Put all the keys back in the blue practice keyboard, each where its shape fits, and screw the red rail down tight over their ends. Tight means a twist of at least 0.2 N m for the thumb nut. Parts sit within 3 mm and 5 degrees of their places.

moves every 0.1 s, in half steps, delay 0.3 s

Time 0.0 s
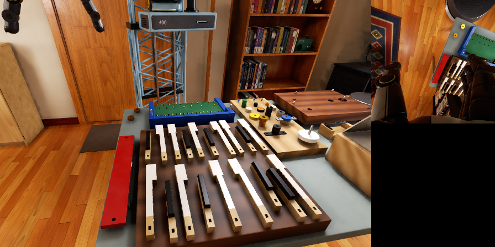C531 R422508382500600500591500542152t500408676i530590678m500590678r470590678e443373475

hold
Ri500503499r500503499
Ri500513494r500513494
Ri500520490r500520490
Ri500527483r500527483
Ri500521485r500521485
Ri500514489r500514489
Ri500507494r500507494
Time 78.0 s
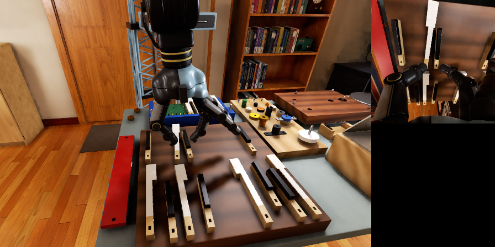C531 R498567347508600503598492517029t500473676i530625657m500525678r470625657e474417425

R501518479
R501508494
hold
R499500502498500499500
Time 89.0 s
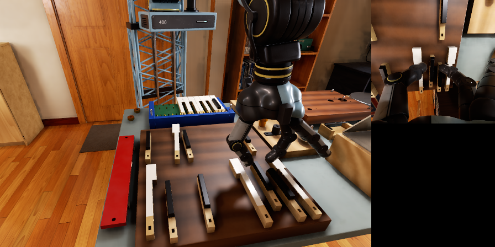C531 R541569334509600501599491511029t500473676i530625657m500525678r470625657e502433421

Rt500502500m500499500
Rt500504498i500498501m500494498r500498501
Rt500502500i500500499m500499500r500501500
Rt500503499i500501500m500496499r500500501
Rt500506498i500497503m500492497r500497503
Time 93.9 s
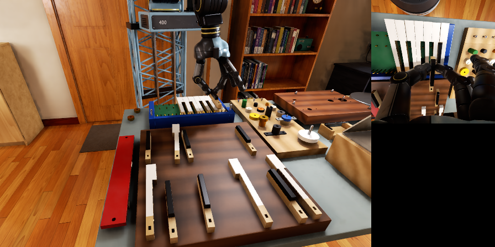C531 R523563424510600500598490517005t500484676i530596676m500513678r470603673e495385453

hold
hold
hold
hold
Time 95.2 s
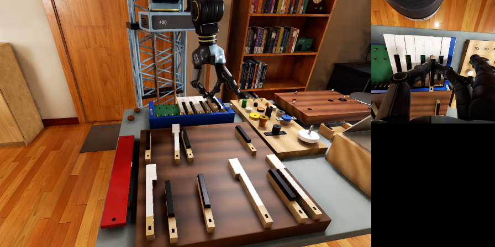C531 R522570427509600502598490517005t500484676i530596676m500513678r470603673e495390448

R500512500
hold
hold
hold
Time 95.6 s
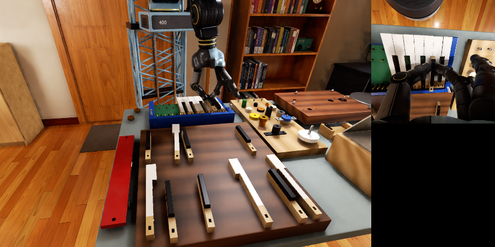C531 R522572427509600502598490517005t500484676i530596676m500513678r470603673e496392447

hold
Rt500506497m500490496r500499500
Rt500501500m500499500r500499500
Rt500499500m500501500r500501500
hold
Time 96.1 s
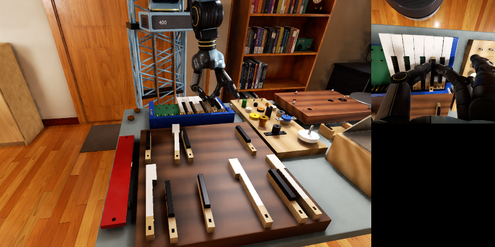C531 R522573427510600502598490517005t500484676i530596676m500513678r470602673e496392446

Rt500499500m500500499
Rt500499500m500501500
Rt500495500m500504500r500501499
Rt500491500i500514492m500508500r500510493
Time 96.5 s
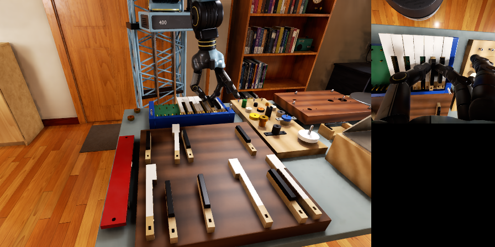C531 R522573427510600502598490517009t500483676i530596676m500515678r470604673e496392446

Rt500491500i500517491m500510500r500509494
Ri500516490m500509500r500515489
Ri500515489m500508501r500513490
Ri500512491m500508501r500508494
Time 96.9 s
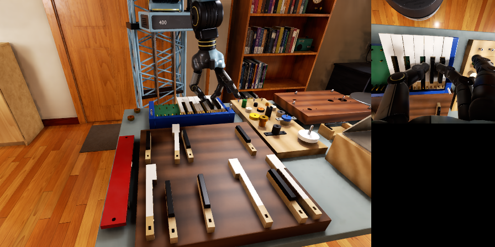C531 R522573427510600502598490517019t500477676i530603672m500519678r470608670e496392446

R500494500i500509493r500505495
R501478498m500508502r500503497
R503470480i500501499m500505501
R506472445i500504497m500498500r500502498
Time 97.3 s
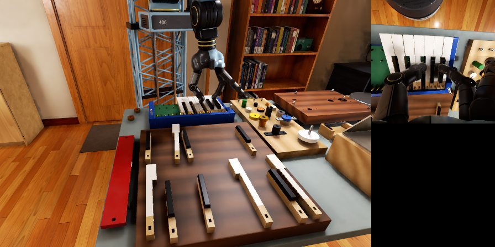C531 R522573427510600502598490517027t500473676i530622659m500523677r470621660e496392446

R508484414m500496500
R510494396500502500500i500502498e501520479
R510498391499502502500e505528473
R511500390e502534471
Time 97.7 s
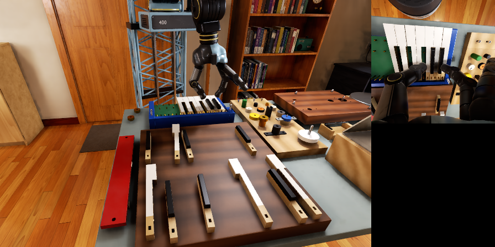C531 R523567417509600502598490517032t500473676i530624657m500528678r470624657e493390448

R509502390e499538467
R509502390e499540467
R509500390498502499500e502540466
R510500391e503544464
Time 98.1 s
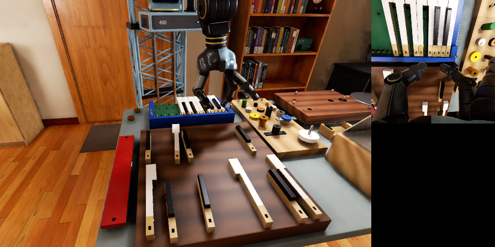C531 R525567394509600502598491516030t500473676i530625657m500526678r470624657e494397441

R511500390497502501500e503548464
R510502391e503552464
R510500391
R510500391
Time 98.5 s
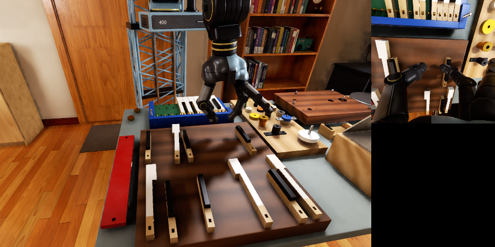C531 R527567373509600502598491515030t500473676i530625657m500526678r470624657e494404436

R509502393497502501500
R510504396
R510508415
R506518448
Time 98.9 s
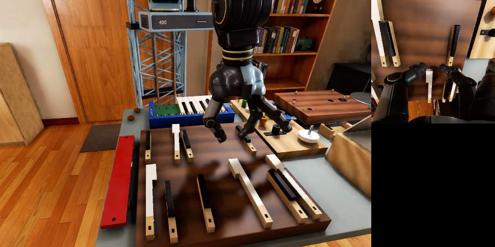C531 R529567350508600502599492515030t500473676i530625657m500526678r470624657e494416428

R502520478
hold
R500502500
R500500500
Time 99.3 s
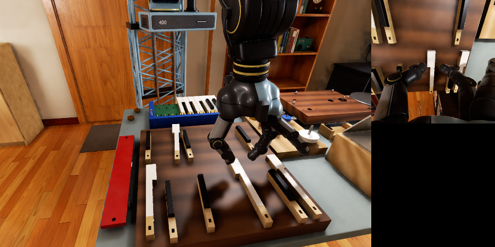C531 R531570334508600502599492514030t500473676i530625657m500526678r470624657e496431420

hold
hold
hold
R500506500
R497514501
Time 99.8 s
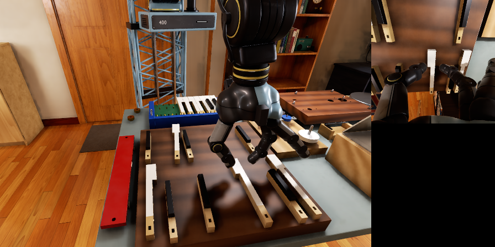C531 R531570334508600501599492514030t500473676i530625657m500526678r470624657e496431420

R497518501500498500500
R497518501
R498520499
R498524499
R500518500
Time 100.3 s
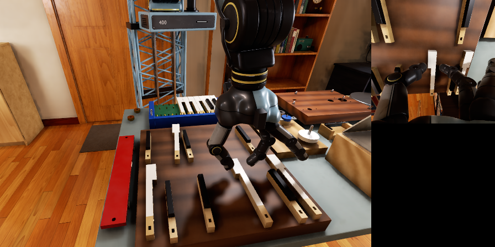C531 R530573334508600501599492515030t500473676i530625657m500526678r470624657e496433420

R500510500
hold
hold
Rt500501500m500497500
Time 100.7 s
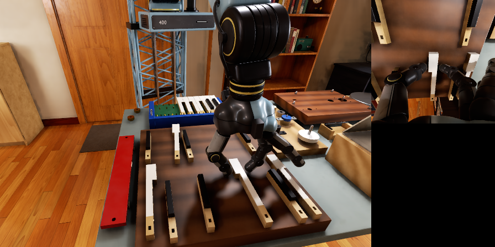C531 R530577334508600501599492515030t500473676i530625657m500526678r470624657e496436419

Rt500505500m500494500
hold
R502504501m500494499
Rt500505500
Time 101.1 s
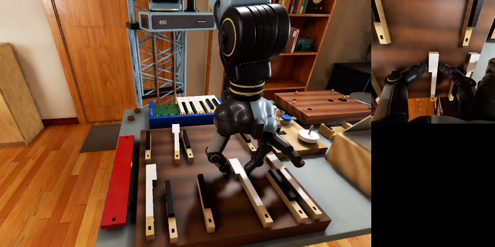C531 R530577334508600501599492515028t500473676i530625657m500524678r470624657e496436419

Rt500503499i500499501m500495498r500499501
Rt500507497i500494505m500487495r500495504
Rt500512495i500493506m500480492r500493506
R502500501i500493506r500492506
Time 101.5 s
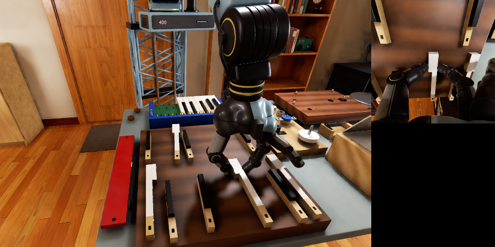C531 R530577334507600501599493515020t500477676i530625657m500520678r470624657e496436419

R502488501t500512496i500492506r500492506
R501472503i500492506r500492506
R496446510i500492506r500492505
R489432522i500492505r500492505
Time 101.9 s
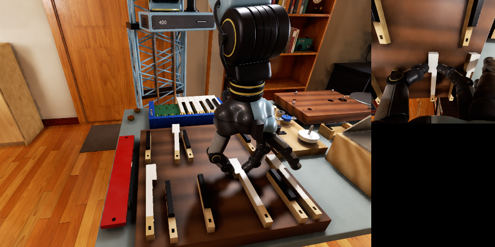C531 R530577334508600501599492515017t500478675i530618663m500518677r470617663e496436419

R478448552i500492505r500492505
R464476581503498499500r500492505
R458494596i500494503r500492504e481430535
R457498598r500491504e483436536
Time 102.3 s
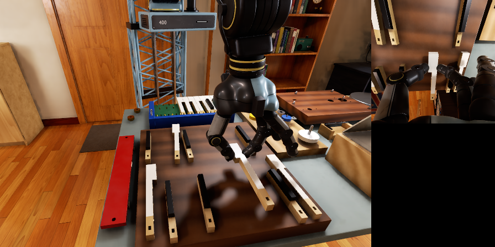C531 R529566337508600500599492515017t500478675i530607670m500518677r470607669e495427422

R460498600502500501500i500496502e481442535
R458498599i500496502
R457498598
R458500599
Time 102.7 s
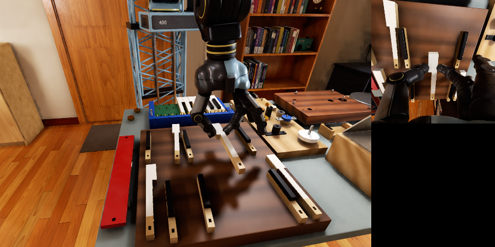C531 R520565357508600501598492516017t500478675i530600674m500518677r470597675e490412429

R458500599i500497501
R458500599503498502500
R458498599
R459498597
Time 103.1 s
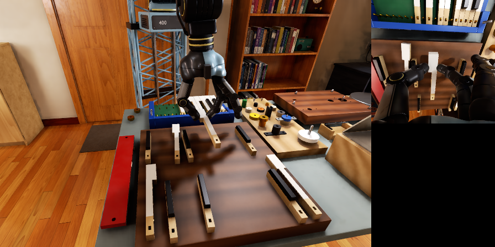C531 R510565381508600501598492516017t500478675i530597676m500518677r470595676e484398439

R457498598503500499500
R458500599
R458500599
R459500597
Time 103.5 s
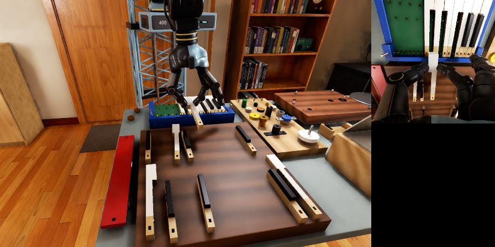C531 R502564399507600502598492517017t500478675i530595676m500518677r470595676e480392444

R461502594
R466504582
R477514556
R488522528
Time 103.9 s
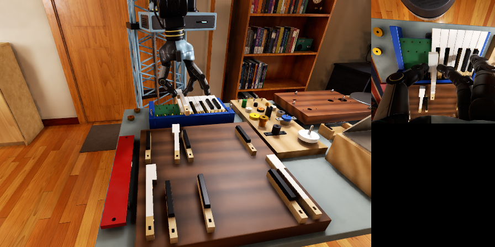C531 R493565420508600502598492517017t500478675i530595676m500518677r470595676e474386450

R496520507
R499510502502498501500
hold
R500500500502500501500
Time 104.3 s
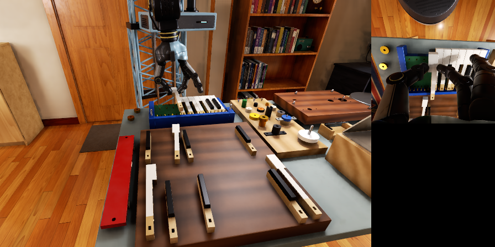C531 R489568430508600503598492517017t500478675i530595676m500518677r470595676e471386450

hold
hold
hold
R497504501499500502500
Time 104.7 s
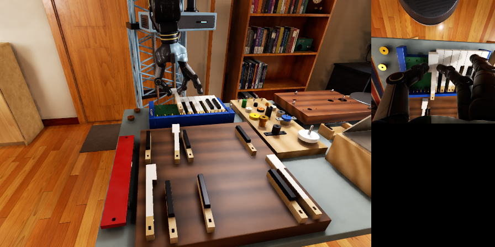C531 R489569430507600504598492517017t500478675i530595676m500518677r470595676e472387449

R497508501498500503500
R497512501
R500514500
R500516500
R500516500
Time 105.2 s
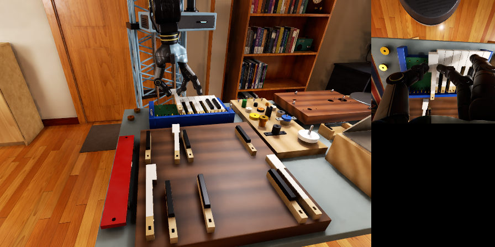C531 R489570430506600503598493517017t500478675i530595676m500518677r470595676e474387449

R500516500
R500516500
R503512499
R503504499500502500500
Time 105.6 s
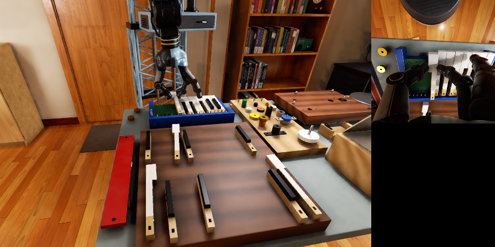C531 R489573430506600503598494517017t500478675i530595676m500518677r470595676e475391445

Rt500513495
hold
hold
R501502498
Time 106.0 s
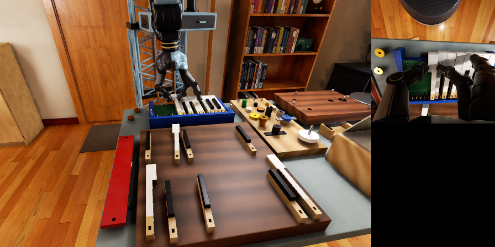C531 R489575431506600503598494517016t500478675i530595676m500518677r470595676e475392444

R503502499
hold
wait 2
Rt500507498m500491498
Rt500499500m500499500
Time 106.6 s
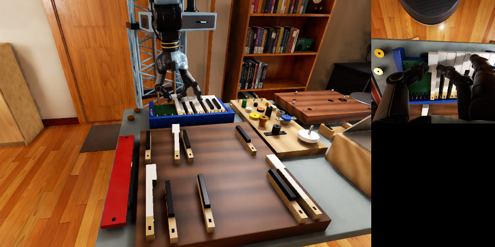C531 R489575430506600503598494516016t500478675i530595676m500518677r470595676e476392444

Rm500501500
hold
Rt500500499m500502500
Ri500502499m500503501r500502499
Rt500498500m500505501
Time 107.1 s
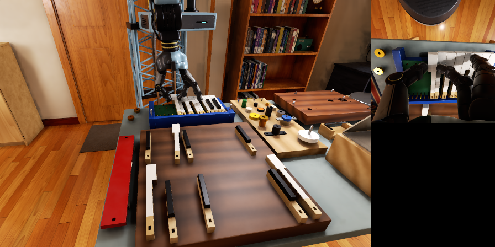C531 R489575430506600503598494516019t500475676i530595676m500518677r470595676e476392444

Rt500498500m500506501
Rt500498500m500506501
Rt500499500m500506501
R500492500t500501500
R500478500
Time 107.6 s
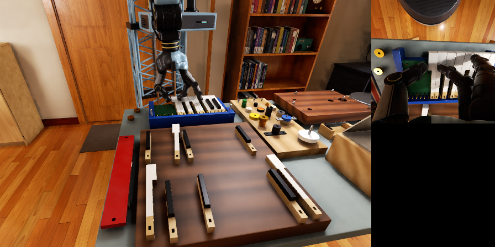C531 R489575430506600503598494516024t500473675i530596675m500521677r470596675e476392444

R500464484500502500500t500501500i500510495r500510495
R501458456t500499500i500517491m500500501r500515492
R504468425498504499500i500516490r500520488e494486513
R505486404498506499500i500515490r500517489
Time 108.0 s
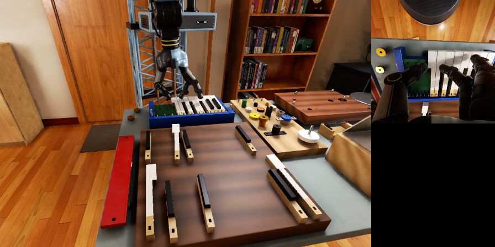C531 R489571429506600503599494516028t500474675i530599674m500525677r470599674e475389447

R506498394500506500500i500512490r500511492
R506502391500506500500i500509492r500507494
R505500393498506499500i500505495
R505500393497506498500r500505496
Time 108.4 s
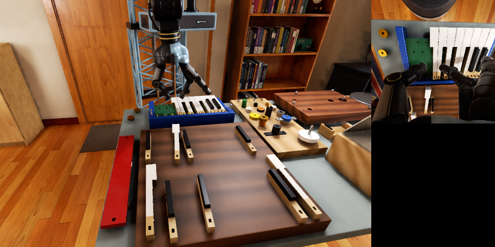C531 R490567413506600502599493513029t500473675i530617663m500525678r470620661e474388448

R505502393497506498500i500502499
R506504398498508499500
R504508420498506499500r500501499
R501518452
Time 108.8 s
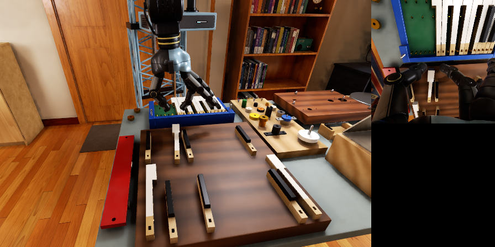C531 R491567390507600501599493509029t500473675i530624657m500525678r470623659e473394442

R500520481
R501510494
hold
hold
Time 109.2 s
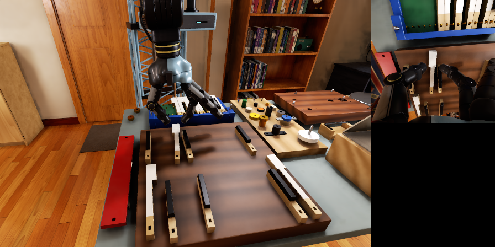C531 R492569376508600501600492505029t500473675i530625657m500525678r470625657e473402435

R499500502
hold
hold
hold
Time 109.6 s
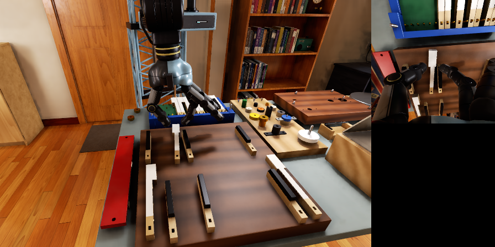C531 R492570376508600500600492505029t500473675i530625657m500525678r470625657e473403435

R500508500
R500514500
R500518500
R499518502
R501522503500498500500
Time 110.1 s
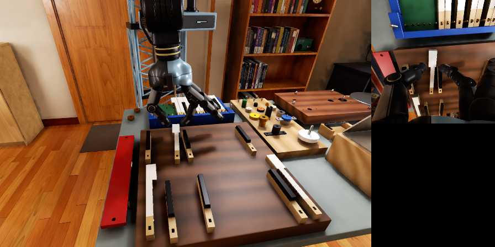C531 R492571376508600500600492505029t500473675i530625657m500525678r470625657e473404434

R502524501
R500518500
R500510500
hold
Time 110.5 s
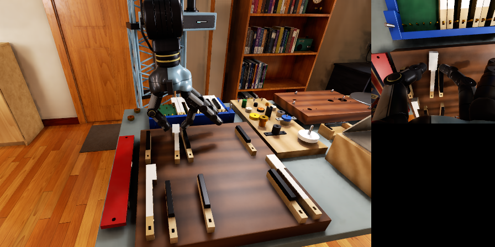C531 R492576376508600501599492506029t500473675i530625657m500525678r470625657e473407431

R500502500
Rt500499501
hold
Rt500500501m500498500
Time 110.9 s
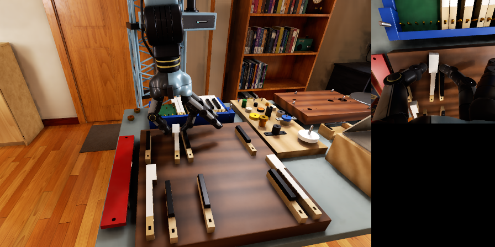C531 R492577376508600500600492506029t500473675i530625657m500525678r470625657e473408431

Rt500504501m500494500
Rt500504500
Rt500505500m500494500
Rt500506500
Rt500505498i500499501m500493497r500498502
Rt500509497i500495504m500485494r500494505
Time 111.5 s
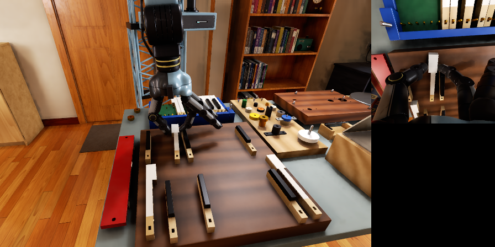C531 R492577376507600500600493506022t500475676i530625657m500520678r470625657e473408431

Rt500511496i500491507m500481492r500493506
R502500501t500511496r500492506
R502490501t500512495i500492506r500492506
R502474501i500492505r500492506e503480514
R499450506i500492505r500492505e504462528
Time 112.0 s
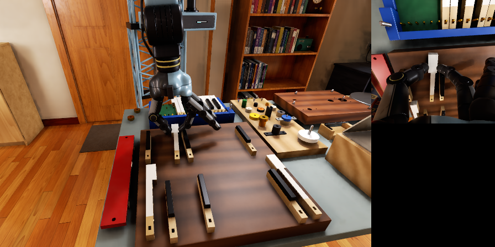C531 R492577376507600500600493506017t500477676i530619661m500518678r470620661e473408431

R496436518i500492505m500481492r500492505
R490450550500498500500i500492505r500492505
R487474579502496501500i500492505r500492505
R485492597503494499500i500492504r500493504
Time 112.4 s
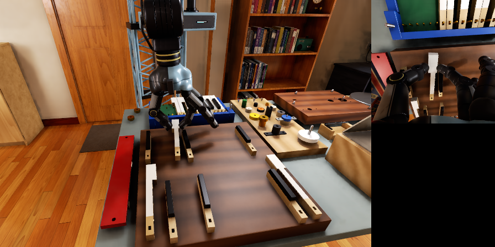C531 R492570377508600500599492506017t500478675i530609669m500518678r470609669e474401436

R484498598503494499500i500493504
R482498599503494499500
R483500600502494501500i500496502r500498501
R483500600502494501500
